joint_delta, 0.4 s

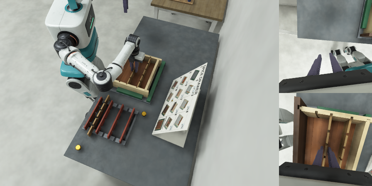R joints 90 43 -88 112 -90 92 -3, 418 -170 67, 0 0 -100, 95 -32 0, 20. L joints -39 110 61 125 115 -97 47, 331 301 196, 0 0 -100, -9 -100 0, 34. Torso joints 353. Base. Camera 483 -911 1021, -2 50 -86, 100 4 0

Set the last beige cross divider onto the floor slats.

R514501511499517515499500 B500500500
